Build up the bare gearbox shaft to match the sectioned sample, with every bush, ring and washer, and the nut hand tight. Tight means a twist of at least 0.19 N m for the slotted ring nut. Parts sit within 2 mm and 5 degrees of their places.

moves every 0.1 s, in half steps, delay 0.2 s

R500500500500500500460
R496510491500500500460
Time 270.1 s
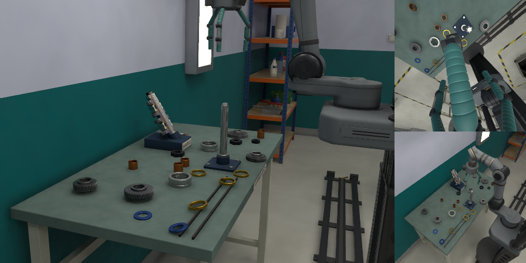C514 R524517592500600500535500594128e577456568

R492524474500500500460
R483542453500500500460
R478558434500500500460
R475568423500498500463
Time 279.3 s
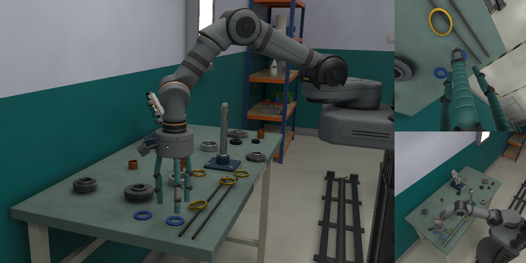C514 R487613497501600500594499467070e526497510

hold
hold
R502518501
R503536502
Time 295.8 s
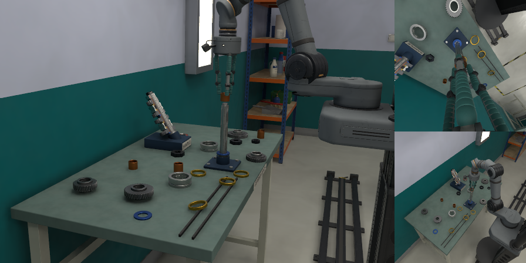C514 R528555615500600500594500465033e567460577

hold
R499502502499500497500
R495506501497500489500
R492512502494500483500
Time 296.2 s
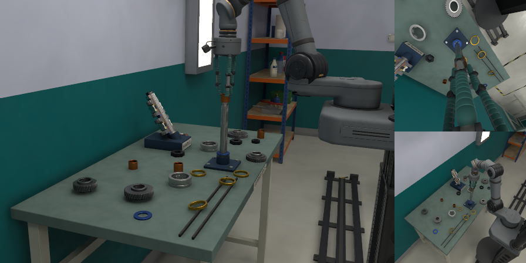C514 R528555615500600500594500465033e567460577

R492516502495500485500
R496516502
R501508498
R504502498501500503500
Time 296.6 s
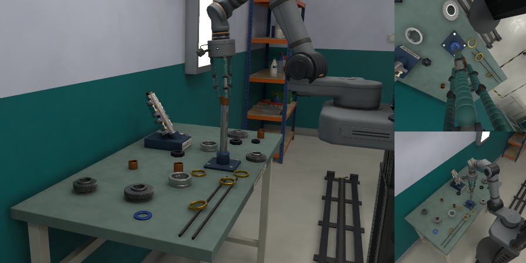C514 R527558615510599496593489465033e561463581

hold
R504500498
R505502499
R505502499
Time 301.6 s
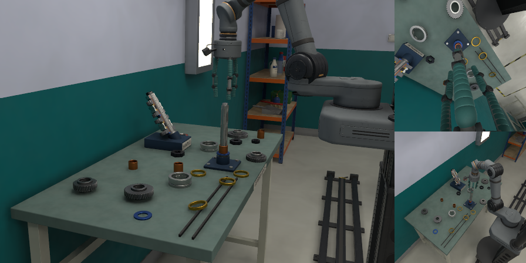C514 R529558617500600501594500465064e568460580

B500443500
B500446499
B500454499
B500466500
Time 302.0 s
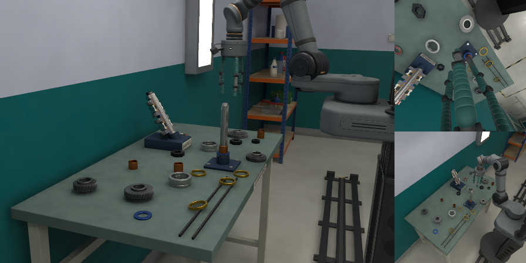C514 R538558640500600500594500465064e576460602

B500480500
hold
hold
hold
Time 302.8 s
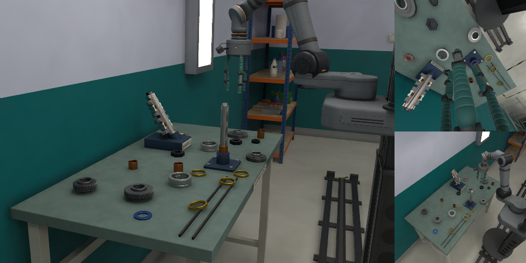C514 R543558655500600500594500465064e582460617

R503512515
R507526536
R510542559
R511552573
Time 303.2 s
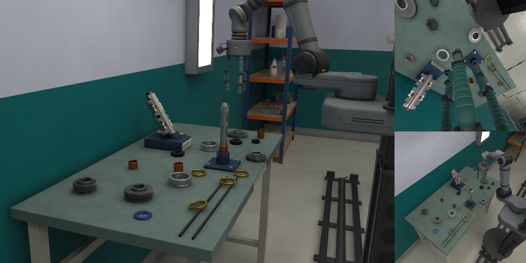C514 R543559656500600501594500465064e581460618

R513560581
R514562584
R514562584
R515562582
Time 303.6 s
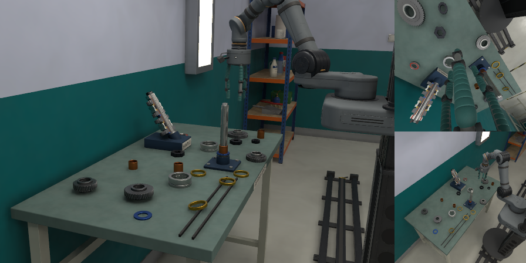C514 R546570671501600500594499465064e578466632

R515562582
R514562584
R514562584
R514562584
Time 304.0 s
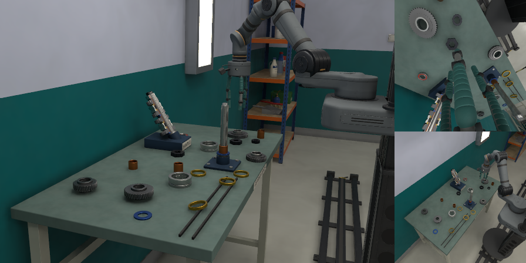C514 R549584689501600499594499465064e575476649

R514560584
R512558583
R512556579
R512552571
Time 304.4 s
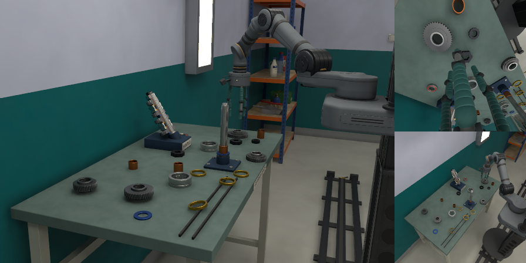C514 R552597707501600499594499465064e576491665

R508542558
R506532545
R503522532
R501512519
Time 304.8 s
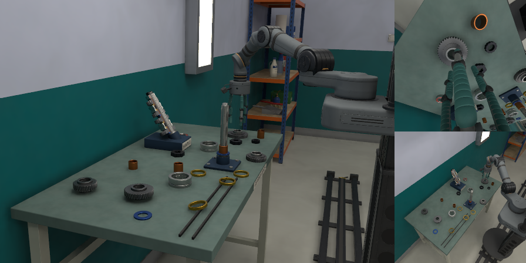C514 R555609722501600499594499465064e578507677

R499506509
hold
R499500502
hold
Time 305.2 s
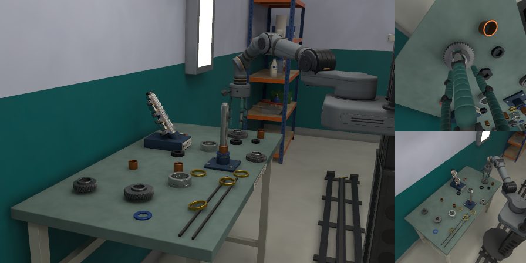C514 R555612727500600500594500465064e579513680

hold
R499516502
R499532502
R499534502
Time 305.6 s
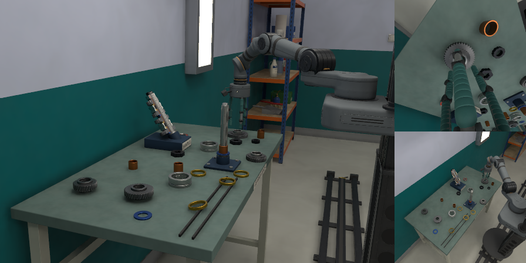C514 R555612727500600500594500465064e579513680

R499522502
R500510500
R500502500
hold
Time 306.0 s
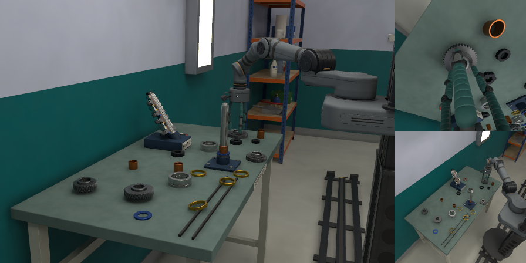C514 R555618727500600500594500465064e579518680

R500500500500500500473
hold
hold
hold
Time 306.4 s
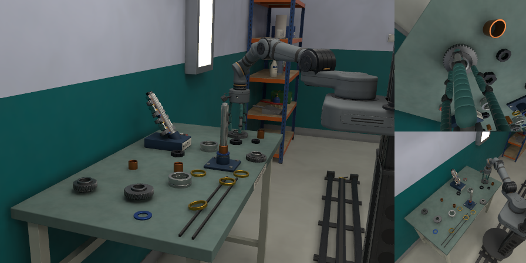C514 R555619727500600500594500465060e579518680

hold
R499500502
hold
hold
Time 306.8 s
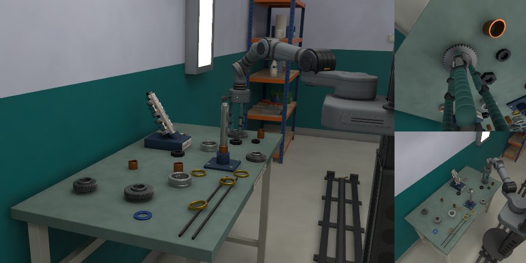C514 R555619727500600500594500465046e579518680

hold
hold
R498480499
R497460494
R493436473
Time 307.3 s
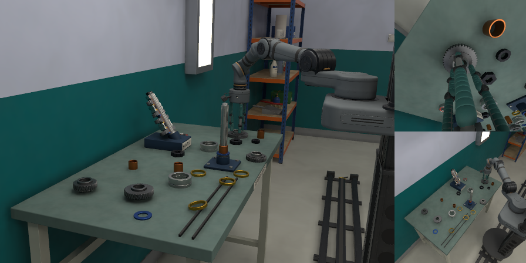C514 R555619727500600500594500465046e579518680

R490420446
R483418426
R480424415
R479430409
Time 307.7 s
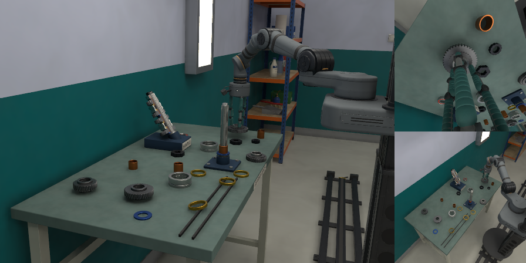C514 R554608722499600501594501465046e578505675

R479432409
R479434409
R479434409
R478434406
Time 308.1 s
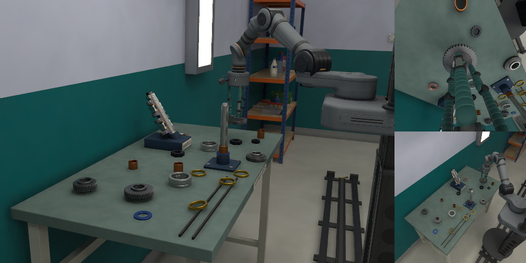C514 R549594703500600501594501465046e575486660

R478434406
R480434407
R480434407
R480434407
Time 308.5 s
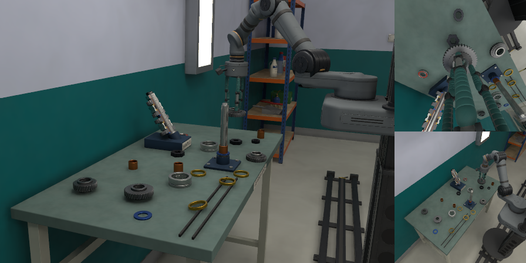C514 R544581683500600501594500465046e574474643

R478434411
R478434411
R477434408
R478438406
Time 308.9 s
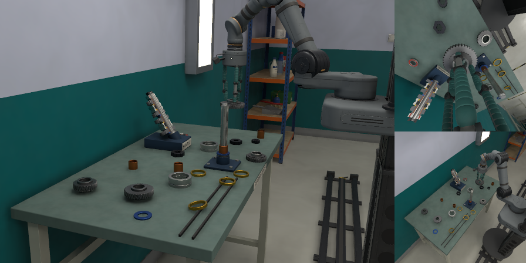C514 R540568664500600501594500465046e576465626

R478442406
R477450404
R476458401
R478474402
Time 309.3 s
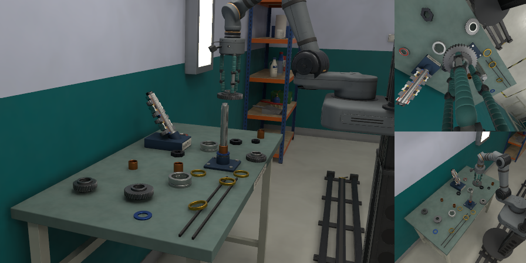C514 R535555644500600501594500465046e579460610

R479490409
R484504428
R488512449
R494514471
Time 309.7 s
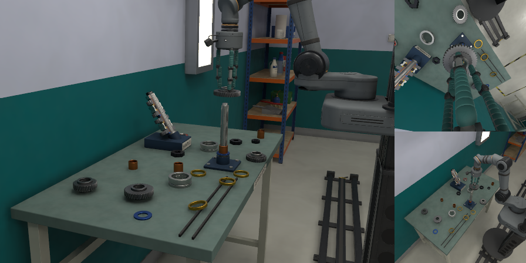C514 R530550623500600501594500465046e581458598

R500512488
R501504498
hold
hold
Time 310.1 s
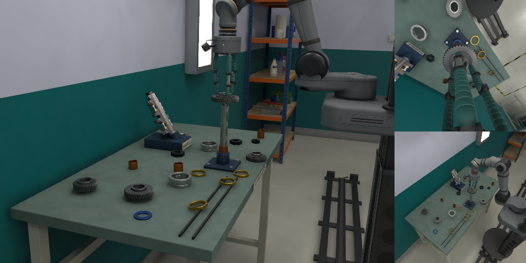C514 R528555615500600500594500465046e579458595

hold
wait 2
R503514499
R503536499
R501554498
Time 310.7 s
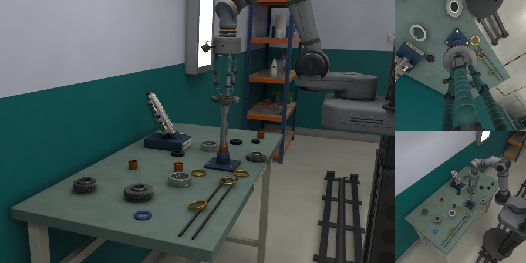C514 R528555615500600500594500465046e579458595

R500566500
R503572499
R503572499
R504572498
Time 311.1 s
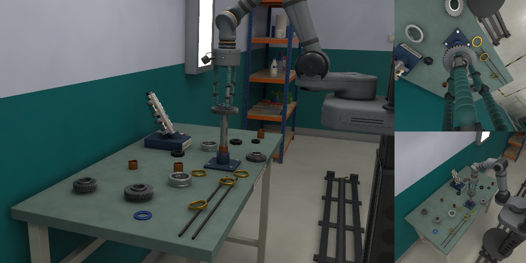C514 R528568615500600500594500465046e574461596

R504570498
R503564499
R503556499
R503542499
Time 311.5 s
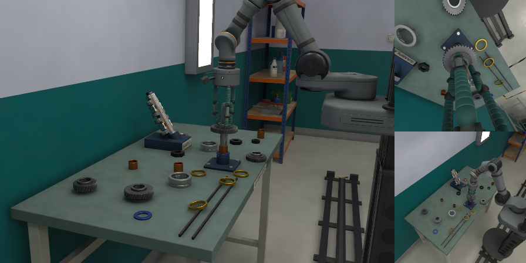C514 R528585615500600500594500465045e564466600

R503530499
R503516499
R503506499
hold
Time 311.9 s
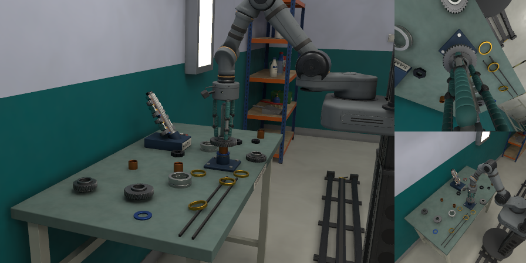C514 R528597615500600500594500465045e557472603

hold
hold
hold
R501494498
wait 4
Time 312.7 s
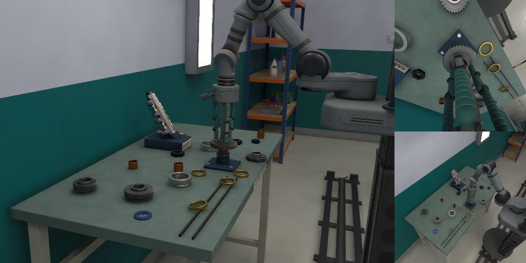C514 R529598615500600500594500465045e556473603

R503498499500500500515
R503498499500500500514
hold
R500502500
hold
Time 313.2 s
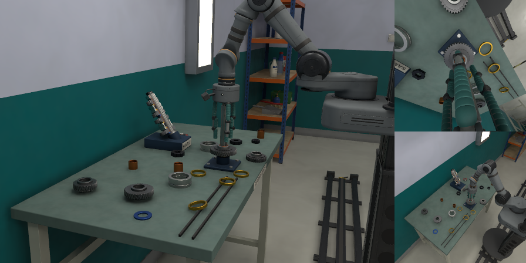C514 R529598615500600500594500465058e556473603

hold
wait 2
R500476500500500500517
R500450500
R500424500
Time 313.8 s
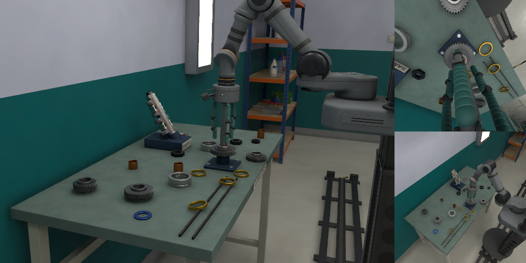C514 R529598615500600500594500465060e556473603

R500406500500498500500
R500398500
R502398501
R503408499499498497500
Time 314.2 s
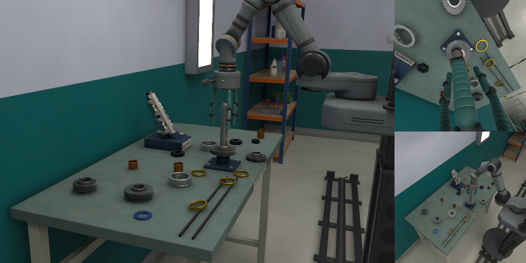C514 R529583615499600500594501465077e566465599

R503420495499496497500
R510444478
R521468464498498499500
R528500451
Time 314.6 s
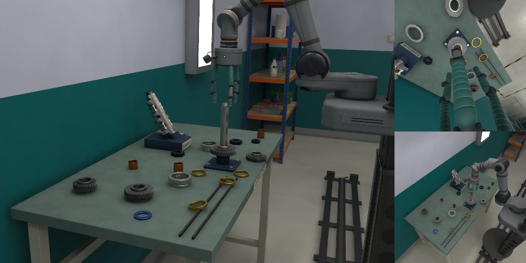C514 R529562615499600501594501467077e577459595

R530530448501498498500
R529562450501496498500
R527584453
R524596458500498500500
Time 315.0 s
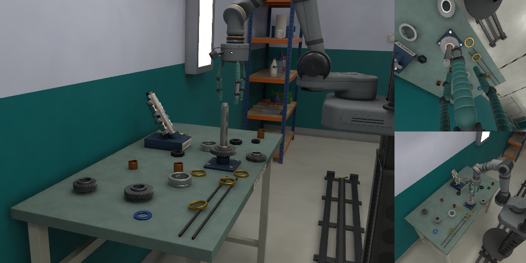C514 R535562605500600501595500469077e583457589

R521600464500498500500
R518600469499496502500
R517600475
R514596480500498500500e423554502
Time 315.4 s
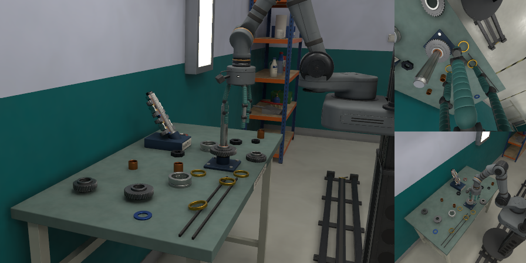C514 R540582596501600501596500471077e573461586

R511588485500498500500e436562500
R506572490
R502556497e469548501
R500538500501498503500e489536498
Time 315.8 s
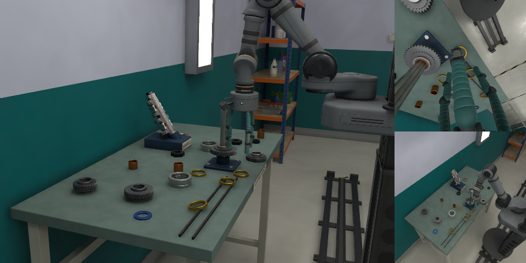C514 R543604591501600500596499472077e557472587

R500522500
R497508501
R500502500
hold
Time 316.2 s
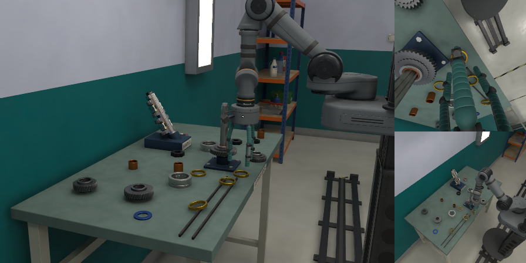C514 R544613590500600500596500473077e553481587

hold
hold
hold
R497500501
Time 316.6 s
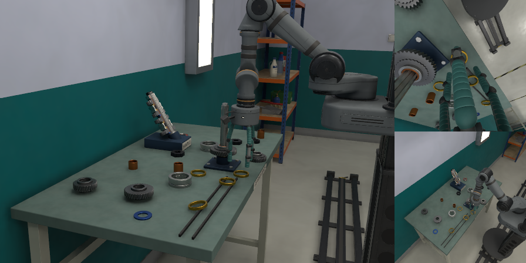C514 R544613590500600500596501473077e553481587

R496500502
hold
R500500500
hold
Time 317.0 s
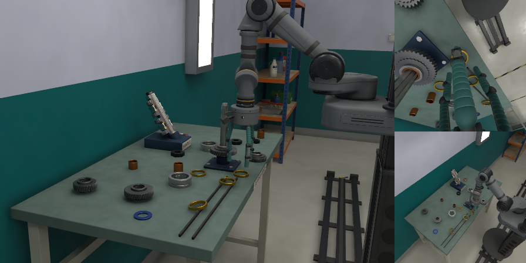C514 R544613591500600500596501473077e553481587

hold
R500516500
R498534499
R500540500
R500536500
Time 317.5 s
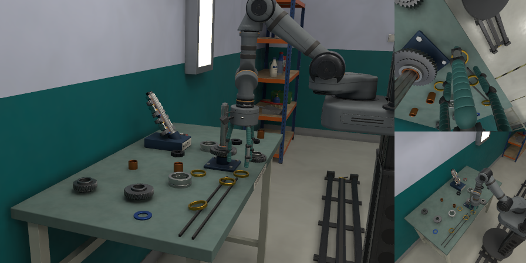C514 R544615591499600500596501473077e553482587

R500528500
R498518499
hold
hold
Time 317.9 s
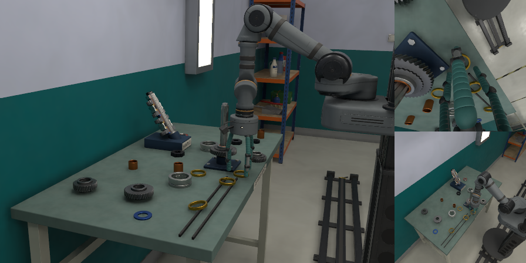C514 R544623591500600500596500473077e552491587

hold
R500500500500500500473
hold
hold
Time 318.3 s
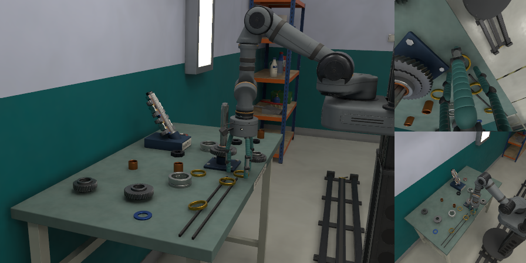C514 R543624590500600500596500473077e552491586

hold
hold
hold
hold
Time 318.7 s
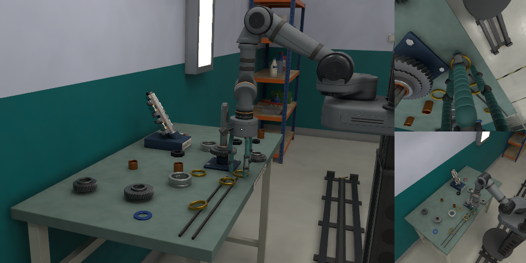C514 R543624590500600500596500473057e552492586

hold
R500500500500500500490
hold
hold
hold
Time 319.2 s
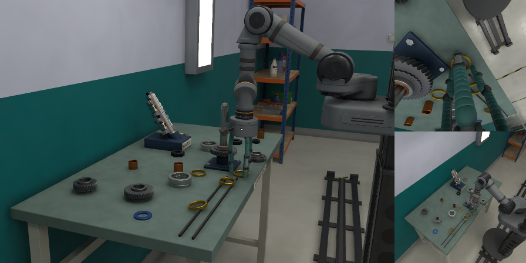C514 R543624590500600500596500473056e552492586

hold
R500478500
R500454500
R499432502
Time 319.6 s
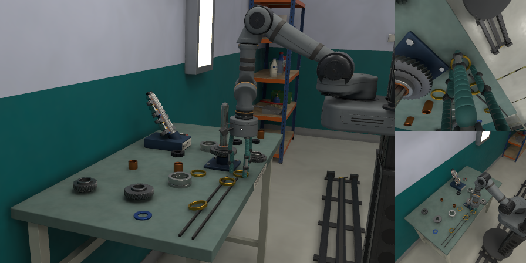C514 R543623590500600500596500473056e552492586

R500418504
R500408507
R500404507
R497400510
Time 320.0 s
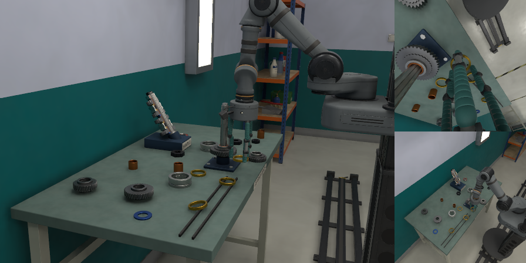C514 R543607591499600501596501473056e555478586

R491398516
R485400522
R485402526
R482404531
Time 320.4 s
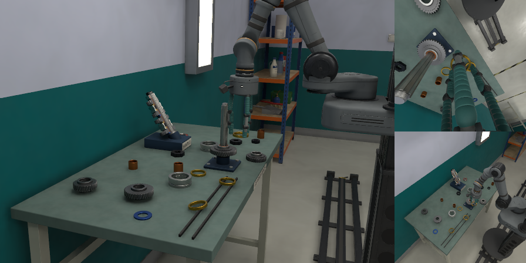C514 R541585594499600501596501473056e571463584

R476408537
R472418544
R470430548
R470454548
